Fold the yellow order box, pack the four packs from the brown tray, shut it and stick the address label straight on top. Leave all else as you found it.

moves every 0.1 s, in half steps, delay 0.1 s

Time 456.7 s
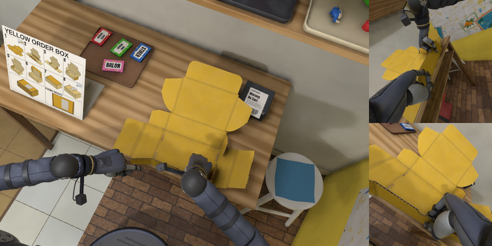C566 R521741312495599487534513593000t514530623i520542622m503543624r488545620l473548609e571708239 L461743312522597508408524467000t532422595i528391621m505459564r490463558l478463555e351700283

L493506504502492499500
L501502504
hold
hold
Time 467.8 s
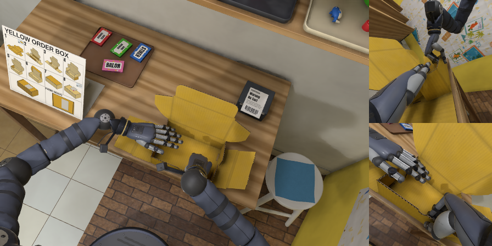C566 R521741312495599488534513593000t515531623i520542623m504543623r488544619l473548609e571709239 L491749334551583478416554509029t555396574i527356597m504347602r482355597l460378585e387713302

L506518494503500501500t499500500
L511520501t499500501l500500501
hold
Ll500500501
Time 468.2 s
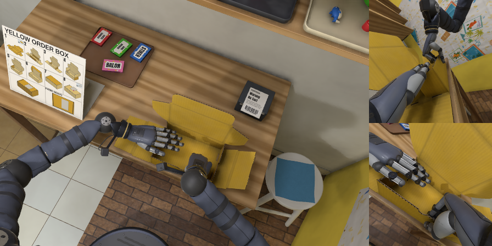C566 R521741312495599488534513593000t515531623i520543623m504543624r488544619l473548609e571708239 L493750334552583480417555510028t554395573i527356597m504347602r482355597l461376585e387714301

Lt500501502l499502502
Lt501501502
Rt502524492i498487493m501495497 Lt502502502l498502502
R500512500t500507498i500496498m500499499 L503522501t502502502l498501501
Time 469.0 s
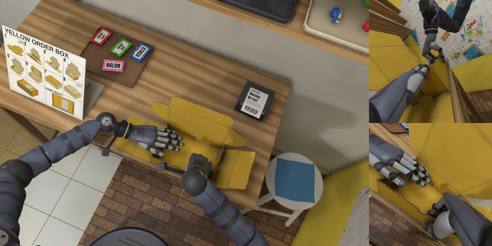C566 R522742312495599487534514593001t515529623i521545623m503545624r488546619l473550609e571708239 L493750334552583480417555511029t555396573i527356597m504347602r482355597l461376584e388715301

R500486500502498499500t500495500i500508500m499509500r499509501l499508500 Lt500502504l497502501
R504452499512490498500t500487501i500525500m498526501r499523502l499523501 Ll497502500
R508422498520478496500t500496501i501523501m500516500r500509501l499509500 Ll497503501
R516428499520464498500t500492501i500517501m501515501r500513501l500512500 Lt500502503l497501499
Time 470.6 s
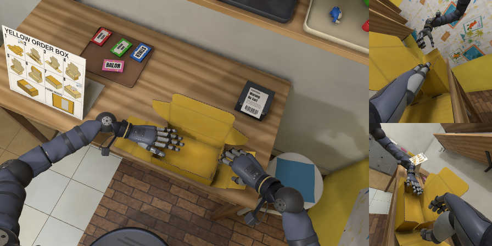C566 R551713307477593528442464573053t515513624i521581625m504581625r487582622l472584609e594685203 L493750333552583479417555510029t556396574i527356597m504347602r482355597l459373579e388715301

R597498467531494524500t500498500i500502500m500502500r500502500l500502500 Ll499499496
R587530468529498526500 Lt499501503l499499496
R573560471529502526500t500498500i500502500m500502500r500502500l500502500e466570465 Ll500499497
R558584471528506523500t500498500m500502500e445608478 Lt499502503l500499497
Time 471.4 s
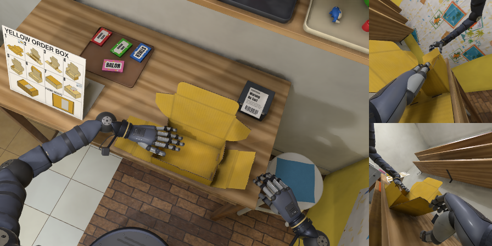C566 R578733296454562563463422550061t515509625i521585625m504585625r487586622l472588609e578710187 L493750334552583478417555510029t554396573i527356597m504347602r482355597l458372575e388715301

R458532526 Lt500502505l501503504
R472514517 Lt499502505l501503505
Lt498502504l501502504
R501504504 Lt497502504l500502504
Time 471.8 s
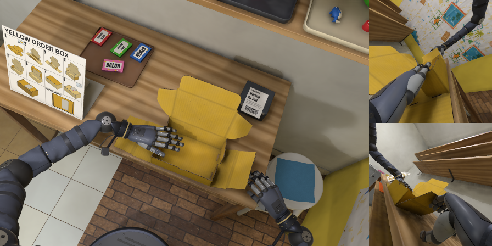C566 R571739300453561564463421549061t515509625i521585625m504585625r487586622l472588609e572717190 L493750333552583478417555510029t556396574i527356597m504347602r482355597l459374579e388715301

Ll500502504
Lt499502504l500502504
Lt498501503l500503504
R501502502 Lt497501503l500503504
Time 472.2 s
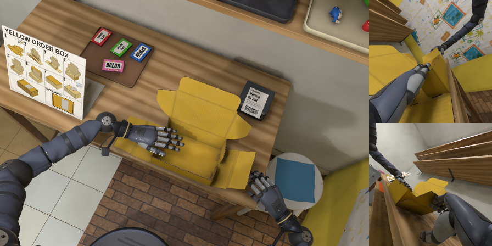C566 R571739300453561564463421549061t515509625i521585625m504585625r487586622l472588609e572717191 L493750333552583479417555510029t553396575i527356597m504347602r482355597l460374581e388715301

Lt498501503l499503504
Lt500502502l499503504
L497526499495500504500
L497528497489500506500t498501502l498503504
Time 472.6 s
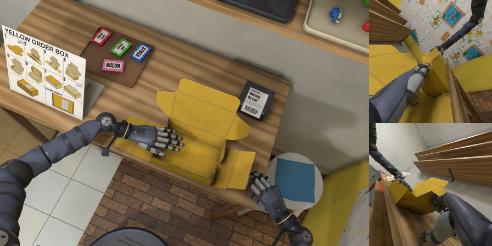C566 R571739300453561564463421549061t515509625i521585625m504585625r487586622l472588609e572717190 L493750333552583479417555511029t551395575i527356597m504347602r482355597l461376583e388715301

L498528494488500508500t499500502
L498528494486498509500t499500502l497504505
L496528495483498507500t499500501l496505507
L496530493482498508500t501501501l496506507
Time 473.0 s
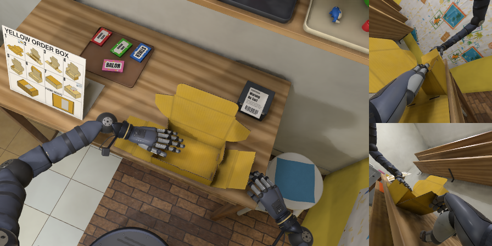C566 R571739300453561564463421549061t515509625i521585625m504585625r487586622l472588609e572717190 L493750331550583475416553508028t549395576i527356597m504347602r482355597l462374581e388714302

L495530491482498510500l495506507
L496532493480498510500t503502501
L497532497t503502501l494507507
hold
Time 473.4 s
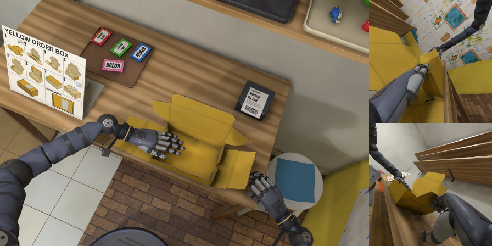C566 R571739299453561564463421549061t515509625i521585625m504585625r487586622l472588609e572717190 L493750328548582469415552506028t550395575i527356597m504347602r482355597l463375583e388714302

Lt503502501l493507507
Ll492506506
Lt500501502
L494532506t500501502l491507506
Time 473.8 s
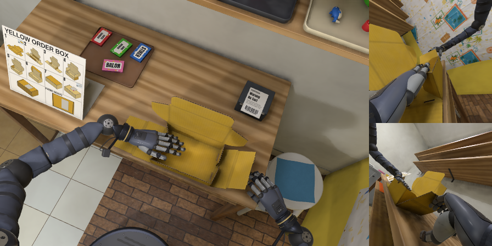C566 R571739299453561564463421549061t515509625i521585625m504585625r487586622l472588609e572717190 L493750328548582469415552506029t553396574i527356597m504347602r482355597l463376585e388714302

L494532506487496506500l491506505
Lt498501502
Ll492506505
Ll492506505
R501504508 Lt500501503
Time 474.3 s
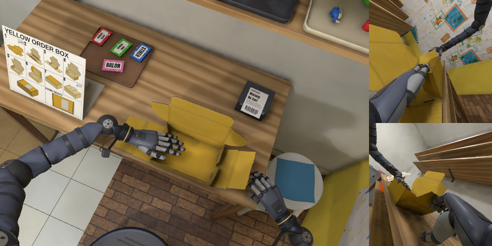C566 R571739299453561564463421549061t515509624i521585625m504585625r487586622l472588609e572717190 L493750327548582469415552506028t552395574i527356597m504347602r482355597l460377585e387714301

R501506510 Lt502502503
Lt500501503l492506505
Lt498501502
hold
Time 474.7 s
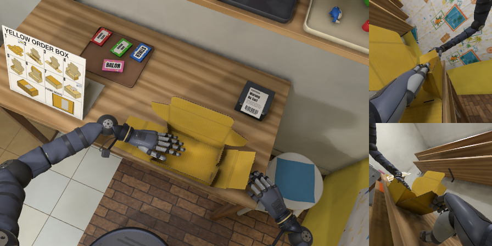C566 R571740300453561564463421549061t515509625i521585625m504585625r487586622l472588609e572717191 L493750327548582469415552506029t553395574i527356597m504347602r482355597l460377585e387714301

Lt497500502l493506505
R499502509t500499500i500501500m500501500r500501500l500501500 Lt497500502
R488494514499494503500 L495532512
R476486518499488503500t500498500i500502500m500502500r500502500 Lt498501502l493506505
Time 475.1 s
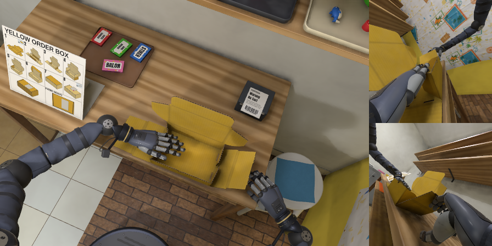C566 R571739300453561563463421549062t515508625i521586625m504585625r487586622l472588609e572717191 L493750327548582469415552506028t550395574i527356597m504347602r482355597l460377585e387714301

R475476520501486502500m500502500l500501500 L496532514t499501502
R475468520501484502500t500498500i500502500m500502500r500502500l500502500
R471470522500482500500 Lt499500502l495506505
R469478527500480500500m500501500 Ll496506505
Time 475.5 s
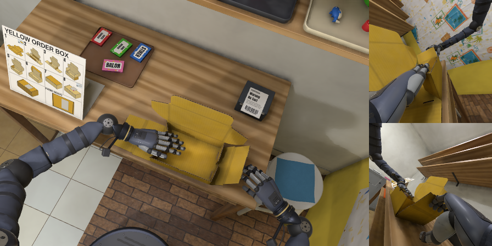C566 R564733303445560558459420544066t515506625i521587625m504587625r487588622l472590609e574716196 L493750328548582469415552506028t550395574i527356597m504347602r482355597l458377585e388714302

R465484530500480500500t500499500e508494539 Lt500501501
R463488530500482500500 Lt501502502
R457492528498482501500i501503500 Lt502502502l496506506
R451494530498482501500 Lt501502502
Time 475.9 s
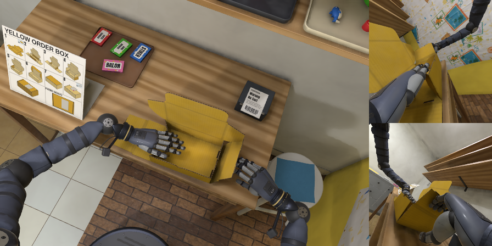C566 R557729308437560550453420537065t515506625i520586625m503587625r487589622l473589609e576715204 L493750329548582469415552505028t551395574i527356597m504347602r482355597l459378585e388714302

R451500532499482498500i501504500m501502500 Ll497506506
R454506533497482497500i501501500m501501500r500498500l500500499 L498536501t499501501
R456510535496484493500t500504500i500498500m501499500 Lt497500501
R458516534492484488500t501508500i500494500m501500500r500495500l500497500 Lt498500501l498507507
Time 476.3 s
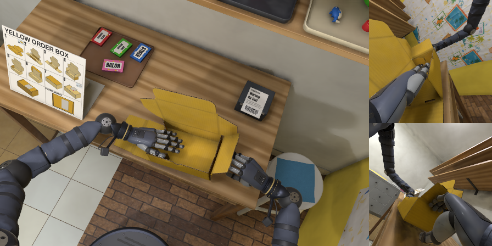C566 R549727313431560541449420531065t515506625i521589625m504583625r487588622l473587610e574716214 L492749330550581470415553504029t553396574i527356597m504347602r482355597l458377584e387714301

R457524537486484475500t501509500i500492500m501500500l499498499 Ll498506506
R459526536480486464500t500510499i501492500m500498500r500495500l499498499e517470541 Lt498500502l499505506
R464524526480490458500t500511499i501497501m500496500
R466522517480490456500t499499500i501505502m500501501r500497500
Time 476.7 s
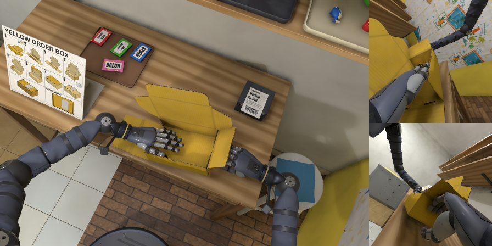C566 R545729317439573530434432532043t515516624i520573624m504576624r487582622l473583610e576712223 L492749330550581469416554503029t554395573i527356597m504347602r482355597l459377584e387715301

R466520513480490456500i501510502m500506501l500499500 Lt495500503l499507507
R468520512480490458500i501512502m501510502
R471516509487492473500t500498500i501512501m501513502 Ll499505505
R475510506496494487500i501512501m502515502 Ll499504504
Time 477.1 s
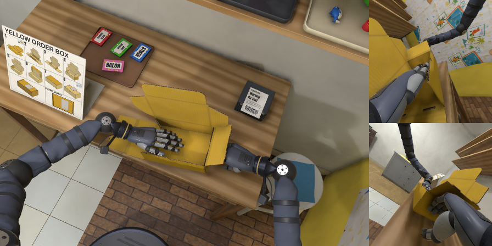C566 R543732318459590517418455535045t515514624i521576625m504572625r487580622l473582609e580705227 L492750330549581468415553503028t552395574i527356597m504347602r482355597l460380588e387714301

Ri500503500m501509500 Lt503501501l501498498
R501498497i500497500m500503500 Lt503500499l502494495
Ri500495499m499497499 Lt505501498l501494494
R501500497m499495499 L502500499
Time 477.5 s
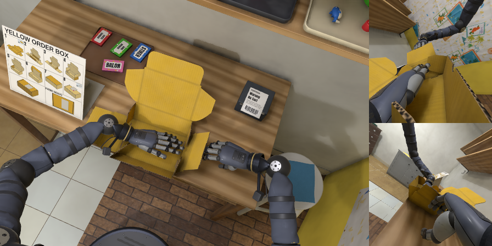C566 R541733319462591515416459534054t515514624i521582626m505585626r487580622l473582609e580705229 L492754329546582466413550502029t553396575i527356597m504347602r482355597l460379587e388715301

Ri500498500m500495500 L501502502l500498497
R499500496 L499502503l500498498
R498498492m500499500 Lt501500500
Ll500498498
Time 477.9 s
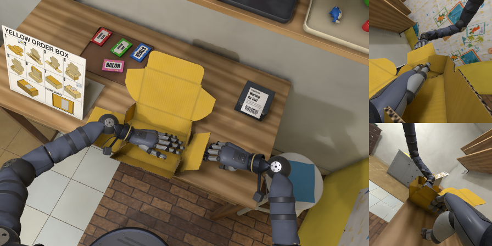C566 R541732318462591515415459535050t515514624i521579625m504580626r487580622l473582609e580704228 L493754329546582465413550501030t555396574i527356597m504347602r482355597l460378586e389715301

Ll500498498
hold
hold
L490496509513496508500
L483490518526494517500l500501500
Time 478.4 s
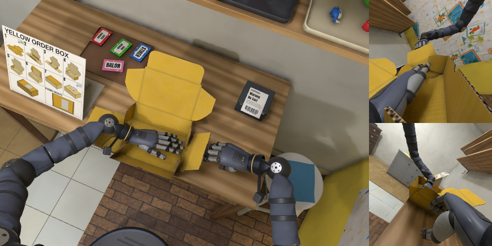C566 R541732318462591515416459535050t515514624i521579626m504579625r487580622l473582609e580704228 L493754329546582465413550502030t556396574i527356597m504347602r482355597l460376584e389715302

L479486521529492520500e464458520
L478488522529492520500l500501501
L474492523528492521500
L473496521524490522500
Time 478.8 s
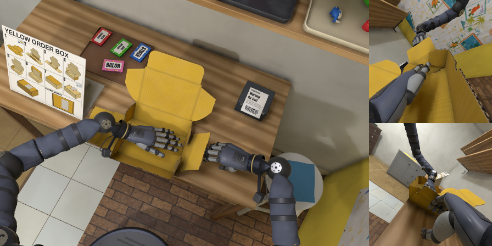C566 R541732318462591515416459535050t515514624i521579626m504580625r487580622l473582609e580704228 L488752335535593486407536506030t556396574i527356597m504347602r482355597l460377584e382707305

L469502520515488527500
L464510520505488528500
L475520514500490521500
L487526506501494510500
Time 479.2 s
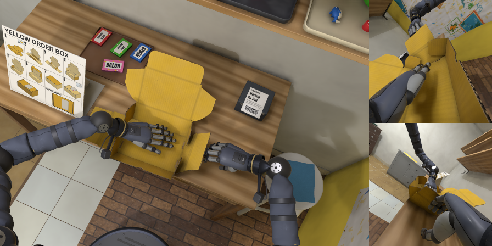C566 R541732318462591515416459535050t515514624i521579626m504580625r487580622l473582609e580704228 L480753340517599500401517501030t556396574i527356597m504347602r482355597l460377585e378700308

L496526501
R507500496 L499524498
R539496485 L501514497
R570484476499502498500
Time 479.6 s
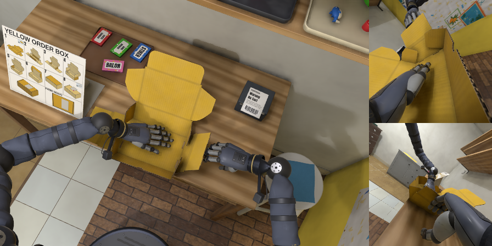C566 R541732318462591515415459534050t515514624i521579626m504580625r487580622l473582609e580704227 L478758341513599501401513498030t556396574i527356597m504345600r482355597l460377585e378701308

R561454474496508495500 Lm501503503
R532424482493516492500 Lm501503504
R513408488492520488500e536450474 Lm501504504r500499500
R503404491491522486500 L498506501m501504505r500500501
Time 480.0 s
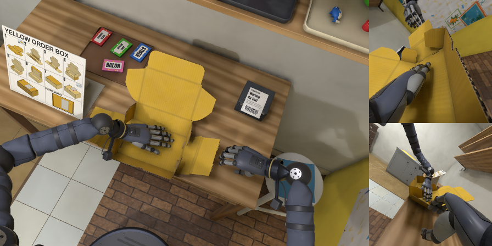C566 R553723313467593515417463541050t515514624i521579626m504580625r487580622l473582609e586698222 L479758341514599501401514498031t556396574i527356596m504345599r482355597l460377585e378702308

R501406491491524486500
R496414489492524488500t500498500i500502500m500502500r500501500l500502500 L504506499r500501501
R479452488491532490500 L521506493m501505506r500500499
R462492491487542493500t500497500i500503500m500503500r500503500l500503500 L543506489m501505506r500500499
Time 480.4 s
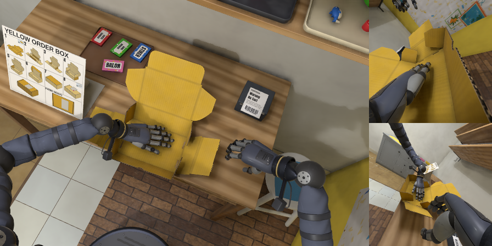C566 R554702310479597514422475557051t515514624i521579626m504580625r487580622l473583609e592687218 L479758341514599501401514498031t556396574i527356596m504345600r482355597l460377585e379702308

R457510490486546496500 L556506484m501506506r501500500e545506517
R460510492488546495500t500497500i500503500m500503500r500503500l500502500 L560506483r500500501
R460506492488546495500 L557504482m501506506
R458506492486546496500t500497500i500504500m500503500r500503500l500503500 L555504481m501506506
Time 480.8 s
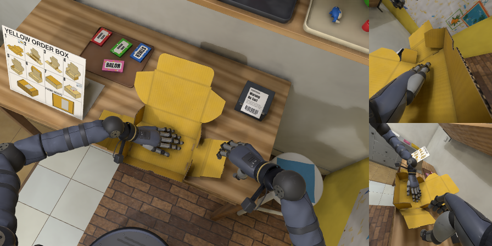C566 R545702308489599510445485582056t515511624i521582626m504583625r487583622l473586609e593684215 L490758338514599501401515498030t556396574i527356597m504346601r483355597l460377585e386704310

R456506493486546496500 L555504483m501506507
R458504492486546494500t500496500i500503500m500503500r500504500l500503499 L555506483
R458506492486548494500 L550506484
R458510492486548496500t500496500i500503500m500503500r500503500l500502499 L543508484m502504505
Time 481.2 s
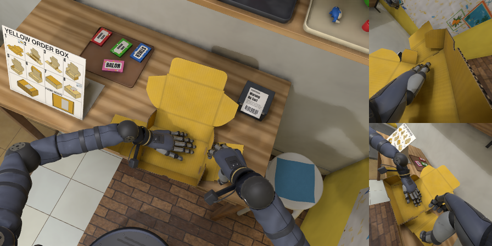C566 R536703306495600503476496597063t515508624i521586626m504586625r487587622l473589609e592685223 L502758335514599501401514498029t556396574i527356597m504347602r482355598l460377585e396706311

R455508491488546495500l499504499 L535508485
R457504490487542493500 L525508488
R473502494492526496500 L513506494m502504504
R491502499497510499500
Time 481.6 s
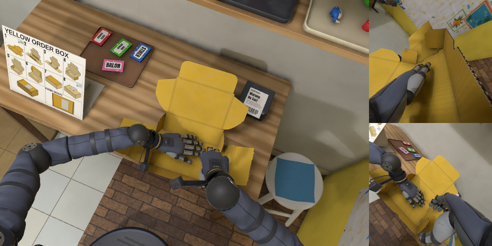C566 R526705303498600494511506599069t514504624i521589626m504589625r487589622l473590609e585687238 L509758332514599501401515498030t556396574i527356597m504346602r482355598l460377585e403708312

hold
Lm501505505
hold
hold
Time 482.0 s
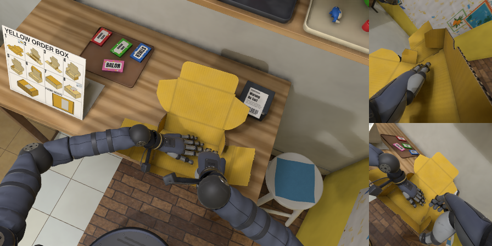C566 R525705303499600493516507598069t514504624i521589626m504589625r487589622l472592608e584687241 L510758332514599501401514498030t556396574i527356597m505347602r482355598l460377585e403708312

R499500503
R499502504
hold
Lm501504505
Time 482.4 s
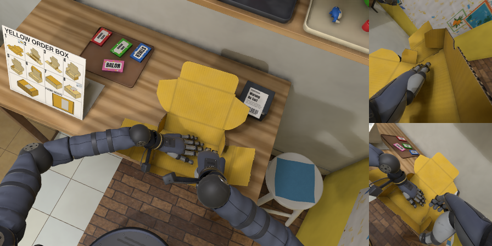C566 R525705303499600493516507599069t514504624i521589626m504589625r487589622l472592608e584687241 L510758332514599501401514498030t556396574i527356597m505347602r482355598l460377585e403708312

hold
hold
R485536500496506501500t501503500i500499500m500499500r500497500l500497501 L497502499498502513500
R471572503492514501500t501513500i499494500m500497500r500495500l500494501 L496498499498504521500
R468586506490518501500t500505500i500496500m500495500 L494496502499504523500
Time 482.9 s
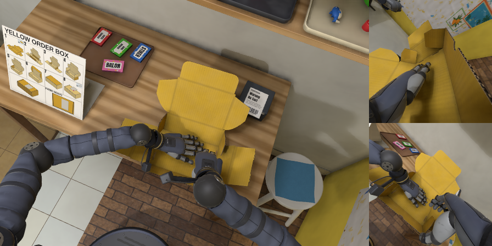C566 R523711303498600491519509598068t515506624i521589626m504588625r487588622l472590609e583689241 L509757332510599500401510498030t556396574i527356597m504346601r482355598l460377585e404707312

R473588507492516502500t500503500i500496500m500495500r500496500l500497500 L494498502498504521500m501505505
R483590505496510501500t500503500m500499500e483536493 L496502499499502517500
R492586502498504501500t500511499i500495500m500498500e492530482 Lm500507507r500499499
R500570500500502500500t500501500i500499500m500499500e495524478 Lm500508509
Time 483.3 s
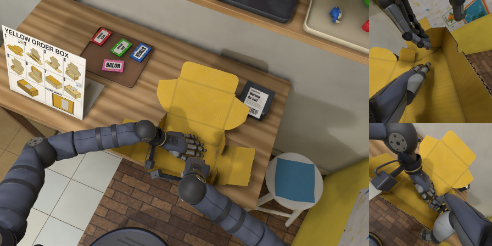C566 R517730304496599486528514595055t515513624i521584626m504584625r487583622l472585609e577698243 L509755332501600501400501500031t556396574i527356597m505344599r482355597l460377585e407704315

R503552501t500507500i500495500m500495500r500494500l500494500
R504526507506500498500t500502500i500495500m500495500r500495500l500496500 Lr500499499
R506506513510500497500t500507500i500491500m500492500r500492500l500493500 Lm501508510
R505498515511500496500t500509500i500488500m500488500r500488500l500489500 Lm501509510
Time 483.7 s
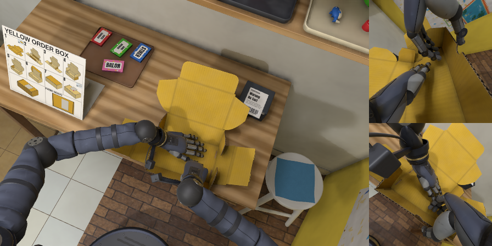C566 R518739305497599489529512595043t515520624i521578626m504579625r487578622l473581609e576702239 L509755332501600501400501500031t556396574i527356597m504344599r482354596l460377585e407703315

R505498515511500496500t500499500i500494500m500495500r500495500l500496500
R505498517511500496500t500496500i500494500m500495500r500495500l500497500 Lm501510510
R505500517508500498500i500494500m500495500r500495500l500496500
R507502521487500504500i500494500m500495500l500496500 Lm501510510
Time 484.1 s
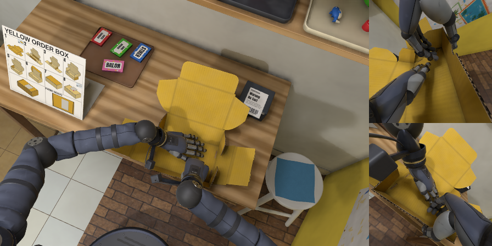C566 R519739309500600497529503596035t515519624i521568626m504571625r487570622l473574610e576702238 L509755332501600501400501500030t556396574i527356597m504345600r482353596l460377585e407704315

R505504523469500510500i500494500m500495500r500495500l500496500
R504512520t500501500i500494500m500495500r500495500l500495500 Lm501510510
R503520510500500500500i500494500m500495500r500495500l500495500 L492506501497502505500m502510511
R503516501i500493500m500495500r500495500l500494500 L475478506497502499500
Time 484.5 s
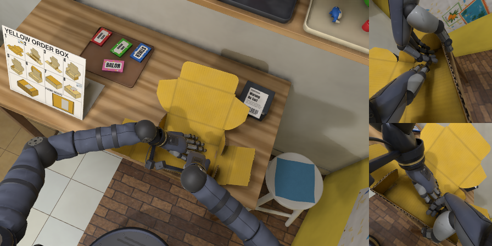C566 R520741312496599484529516594030t515517624i521560626m504564625r487563622l473567610e575701243 L509755332502600501400502500030t556396574i527356597m504346600r482353596l460377585e407704315

Ri500493500m500495500r500494500l500494500 L456448514499504490500m501510511
Ri500493499m500495500r500494500l500494500 L440438523495504478500m500504504
R498500501i500495499m500495500r500494500l500494500 L434446525490504469500m499495495
Rm500495500r500494500l500494500 L446454521483504466500m499494494
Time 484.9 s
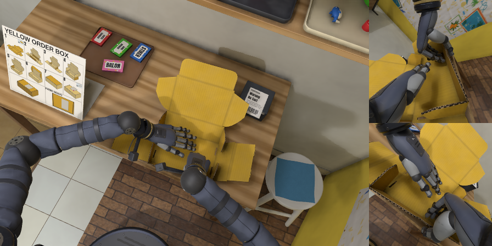C566 R520742313496599486529515595021t515518624i521552626m504557625r487556622l473560610e575702242 L499744336514599498401514502025t556396574i527356597m505355611r482353596l460377585e396701315

Rm500495500l500494499 L464460518474504464500m499494493
Rt500508499i500498499m500499499 L475470520468504464500m500496495
Rt501519497i499493497m500497498 L477482526466502467500
Rt502531492i498486495m500494497r500496500l500495500 L474498531468500472500
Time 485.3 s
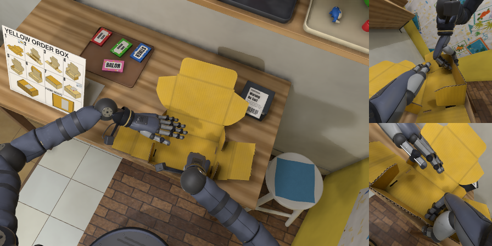C566 R520742313496599486529515595014t515522624i521550625m504553625r487551622l473553609e575702242 L492736340539589479408540499029t556396574i527356597m504348603r482353596l460377585e385704310

Rt504537485i498479489m501491495 L475510533472500479500
Rt503527488i499476487m501492496r501496499 L486510521484500488500
Rt504529487i500474485m501491496r502492496
Ri498475486m500491497
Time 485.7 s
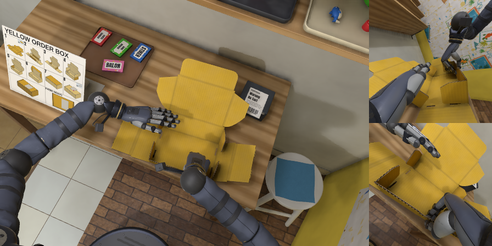C566 R520742313496599486529514595000t516534622i520547624m505548623r487548622l473549609e575702242 L488737345551579465415551492029t556396574i527356597m505347602r482353596l460377585e388708307

hold
Rt503530486
hold
hold
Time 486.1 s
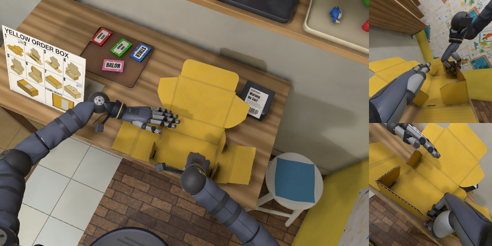C566 R520742313496599486529514595000t516533623i521546624m503547624r487546621l473549609e575702242 L488737345550579465414551492029t556396574i527356597m505347602r482353596l460377585e388709307

L499498498
hold
hold
hold
R501504502 L503516510497502499500
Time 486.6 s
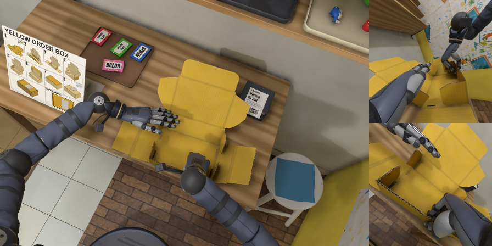C566 R520742313496599486529514595000t516533623i521546624m503547624r487546621l473549609e575702242 L488737344550579465414551492029t556396574i527356597m505347602r482353596l460377585e388708307

R501508504 L505532517496502499500
R502512506 L504534513e523504505
R502514506i497478487m502493496r501497498 L502528506e509502501
L501522496502500499500
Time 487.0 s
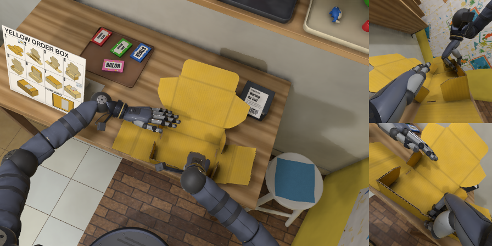C566 R520743313496599486529514595000t516533623i521545624m503546623r487545621l473549609e574702242 L489742347550578463414551492029t556396574i527356597m505347602r482353596l460377585e392709308

L503516489506500498500
L504514486508500499500
L503516484511500501500r500502502
L503518484511500501500r500502502
